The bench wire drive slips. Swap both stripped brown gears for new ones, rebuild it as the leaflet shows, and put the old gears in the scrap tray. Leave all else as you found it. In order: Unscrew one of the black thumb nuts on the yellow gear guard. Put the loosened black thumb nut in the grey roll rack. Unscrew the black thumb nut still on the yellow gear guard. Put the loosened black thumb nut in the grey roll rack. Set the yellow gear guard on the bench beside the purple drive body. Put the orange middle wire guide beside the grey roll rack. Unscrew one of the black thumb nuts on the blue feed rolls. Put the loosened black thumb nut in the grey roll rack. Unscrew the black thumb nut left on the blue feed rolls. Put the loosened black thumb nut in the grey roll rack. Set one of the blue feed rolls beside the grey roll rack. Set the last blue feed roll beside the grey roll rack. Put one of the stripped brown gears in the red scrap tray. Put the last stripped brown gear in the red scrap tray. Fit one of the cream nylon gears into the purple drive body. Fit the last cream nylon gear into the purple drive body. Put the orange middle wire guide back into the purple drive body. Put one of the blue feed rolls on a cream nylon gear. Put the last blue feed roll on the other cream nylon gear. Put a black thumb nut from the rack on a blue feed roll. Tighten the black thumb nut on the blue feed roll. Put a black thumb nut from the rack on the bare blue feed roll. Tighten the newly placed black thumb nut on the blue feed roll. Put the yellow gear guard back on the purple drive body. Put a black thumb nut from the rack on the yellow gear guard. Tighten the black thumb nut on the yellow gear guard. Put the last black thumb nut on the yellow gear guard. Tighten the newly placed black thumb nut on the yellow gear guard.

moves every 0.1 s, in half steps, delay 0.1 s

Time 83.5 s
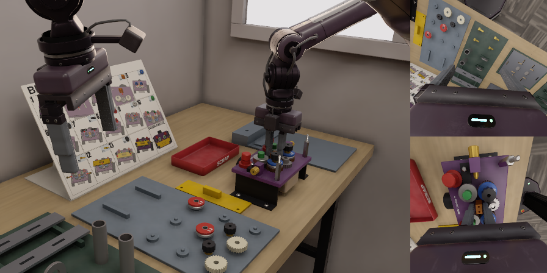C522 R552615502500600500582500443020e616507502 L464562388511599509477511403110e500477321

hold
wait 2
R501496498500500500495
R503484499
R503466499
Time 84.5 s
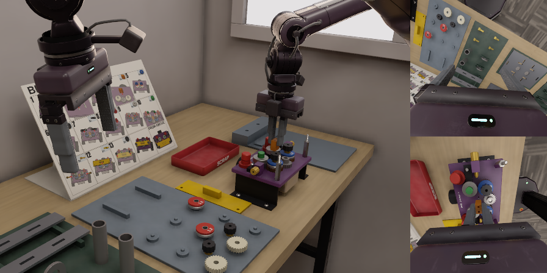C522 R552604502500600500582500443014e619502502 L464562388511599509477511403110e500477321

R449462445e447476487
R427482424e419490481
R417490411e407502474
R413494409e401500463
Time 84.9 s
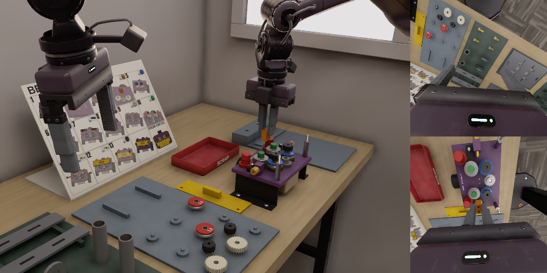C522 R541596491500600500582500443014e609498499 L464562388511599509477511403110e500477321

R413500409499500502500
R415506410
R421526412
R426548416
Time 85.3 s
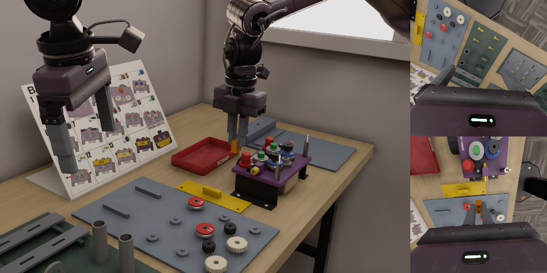C522 R521596471500600500582500442014e588499490 L464562388511599509477511403110e500477321

R438572430
R450590448e433556437
R471600469
R491598486
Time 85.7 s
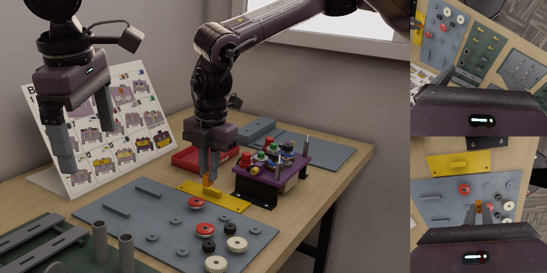C522 R506611455501600500582499442014e571510475 L463562388511599509477512403110e500477321

R499578497
R500550504
R501526507
R502512505
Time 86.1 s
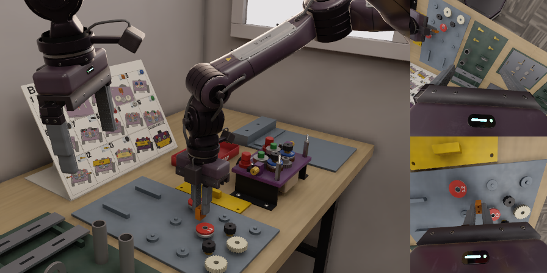C522 R504629453500600500582500442014e567521469 L464562388511599509477511403110e500477321

R503506503
R506504502
hold
hold
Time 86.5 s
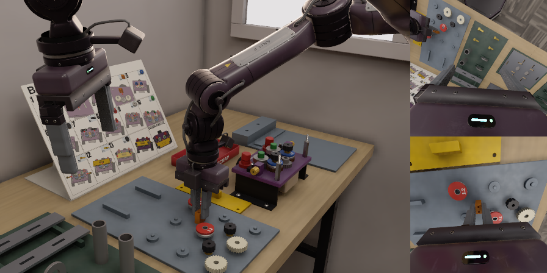C522 R504631453500600500582500443014e567522469 L464562388511599509477512403110e500477321

hold
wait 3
R503500503
hold
hold
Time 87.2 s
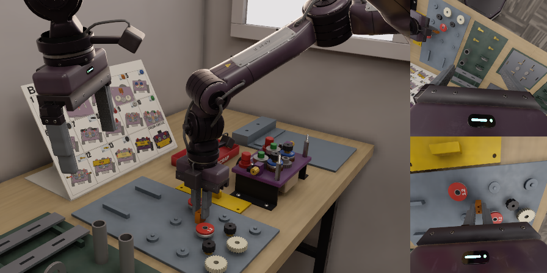C522 R504631454500600500582500443014e567522469 L464562388511599509477512403110e500477321

hold
R504500500500500500520
hold
hold
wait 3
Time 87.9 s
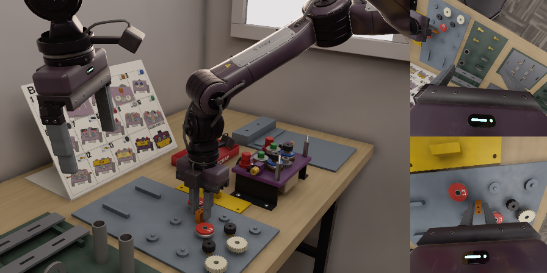C522 R504631454500600500582500443031e567522469 L464562388511599509477512403110e500477321

hold
hold
R504488500
R504470501
R509444506500510500500
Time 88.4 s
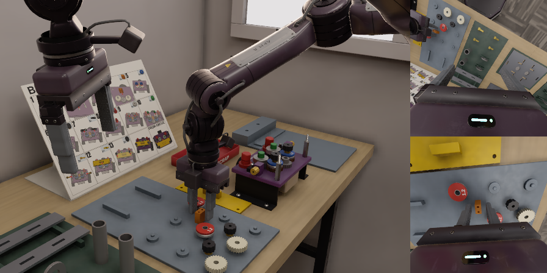C522 R504630454500600500582500443034e567522469 L464562388511599509477512403110e500477321

R520418510500528500500
R538408528500550500500e536450551
R561412557500576500500
R581432573498594499500
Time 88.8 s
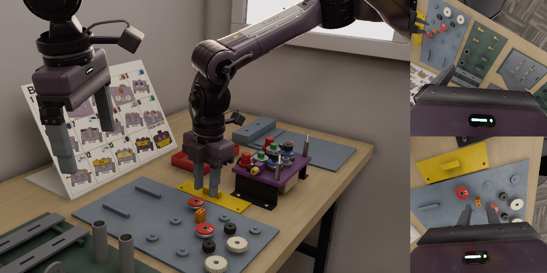C522 R508614457499600501568501426034e573513478 L463562388511599509477512403110e500477321

R594460576498602499500e588478570
R601482577498604499500e591484558
R602494579499604497500e596504551
R598498578499600497500e599516544
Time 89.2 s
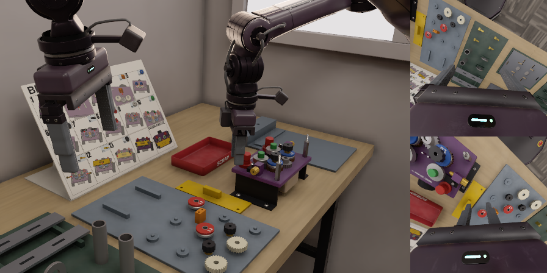C522 R527604474499600500499500400034e594508494 L464562388511599509477512403110e500477321

R592498571500596500500e595512532
R578500557500580500500e578508520
R555500539501554498500
R530502521501530498500
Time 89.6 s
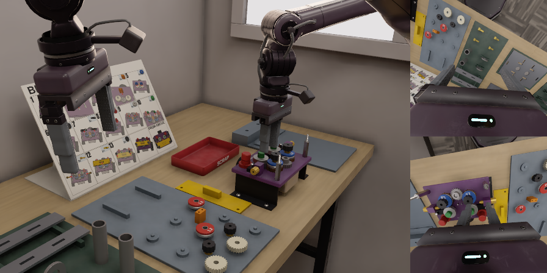C522 R547604489499600500433500425034e615510502 L464562388511599509477511403110e500477321

R512506507500512500500
R502506501
R501506498
hold
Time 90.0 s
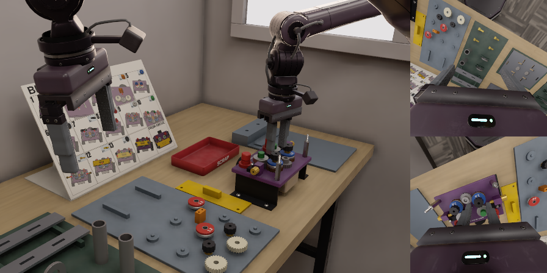C522 R550605492500600500424500436034e619511503 L464562388511599509477511403110e500477321

R503500497
hold
hold
hold
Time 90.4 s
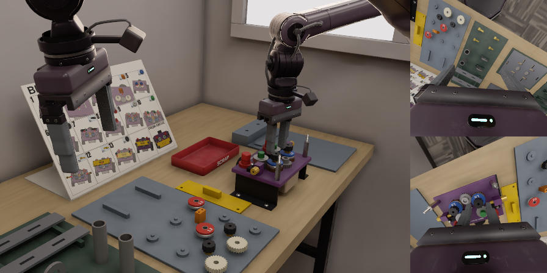C522 R551606492500600500424500435034e619511503 L464562388511599509477511403110e500477321

hold
hold
R501498496
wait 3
R503504499500512500500
R504508500500526500500
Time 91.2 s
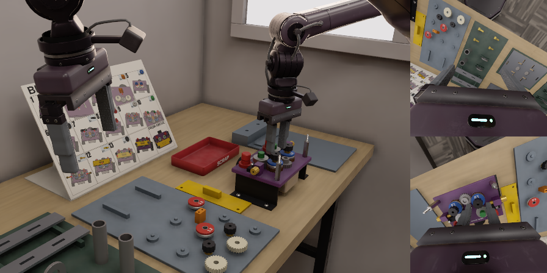C522 R550606492500600500424500435034e619511503 L464562388511599509477511403110e500477321

R504508500500530500500
R502506501500528500500
R502512501500516500500
R503518499
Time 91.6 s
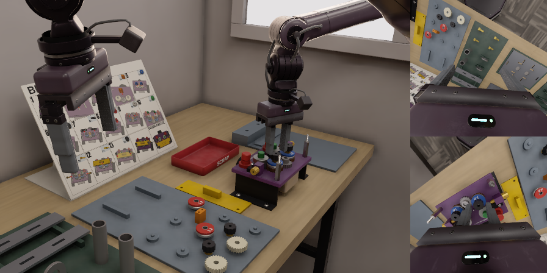C522 R551608492500600500412500452034e619513503 L464562388511599509477511403110e500477321

R503512499
R503504499
hold
R503500497
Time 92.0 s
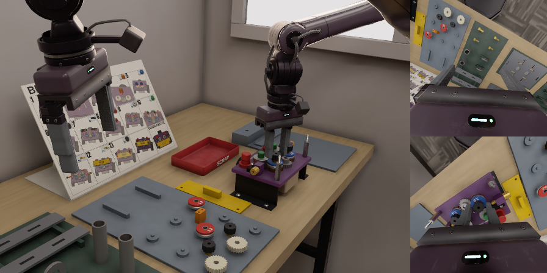C522 R551610492500600500411500454034e619514503 L464562388511599509477511403110e500477321

hold
hold
R501498498500500500486
R503498499500498500500
R503498499500492500500
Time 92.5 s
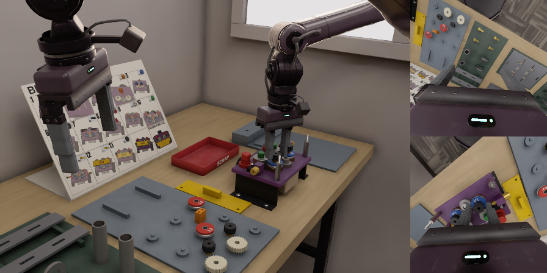C522 R551611492500600500411500454034e619514502 L464562388511599509477511403110e500477321

R503500499500480500500
R504500500500444500500e492488499
R504500500500406500500
R504500500500390500500
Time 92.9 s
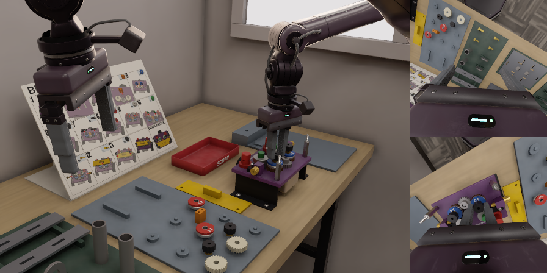C522 R551611492500600500424500436025e619513503 L464562388511599509477511403110e500477321

R504500501500386500500e486486497
R504500501500386500500
R504498501500386500500e488484497
R504498501500386500500
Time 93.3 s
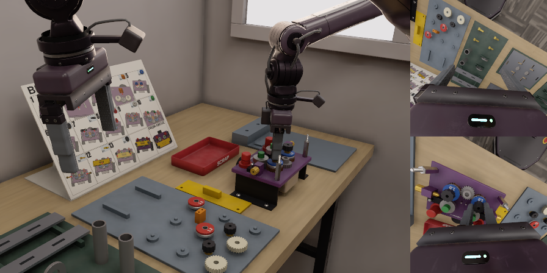C522 R551611492500600500500500400024e617510502 L464562388511599509477512403110e500476321

R504498501500386500500e486480497
R504498501500386500500
R504498501500386500500
R504498501500386500500e489478496
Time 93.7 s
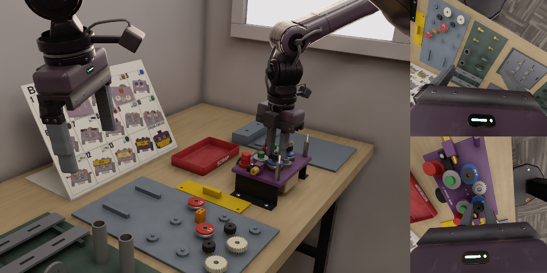C522 R551611492500600500577500436024e616506502 L464562388511599509477512403110e500476321

R504498501500386500500e493488497
R504498501500386500500
R504498501500386500500e496504500
R502500501500386500500
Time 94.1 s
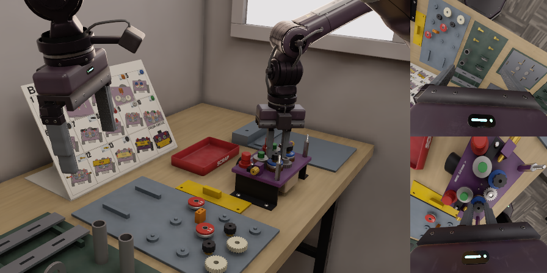C522 R551610492500600500598500519024e615503501 L464562388511599509477512403110e500477321

R502500501500386500500e494502500
R502498501500386500500
R502498501500386500500e492498499
R502498501500386500500e496506500
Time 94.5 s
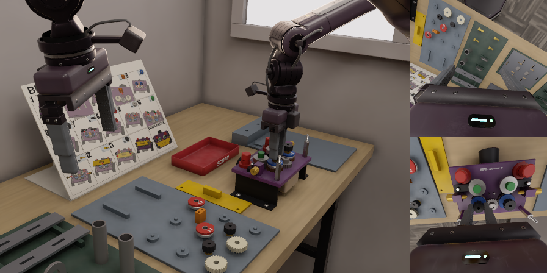C522 R551610492500600500548500588024e614503501 L464562388511599509477512403110e500477321

R502498501500386500500
R502498501500386500500e496500499
R500498500500386500500
R500498500500386500500e492506499
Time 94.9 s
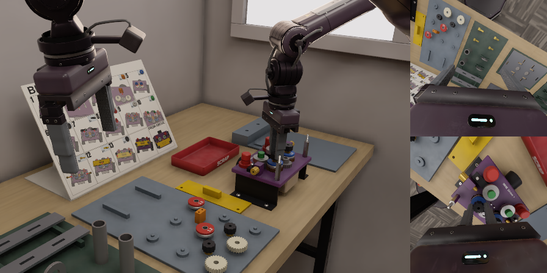C522 R551610492500600500462500593024e614503501 L464562388511599509477512403110e500477321

R500498500500384500500
R500498500500386500500
R500498500500394500500
R500500500500434500500
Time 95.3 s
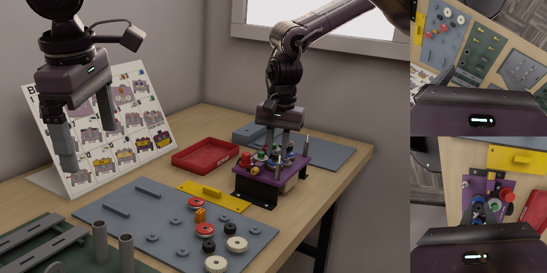C522 R551610492500600500405500530024e614502501 L464562388511599509477511403110e500477321

hold
hold
R500500500500500500500
hold
R500500500500500500515
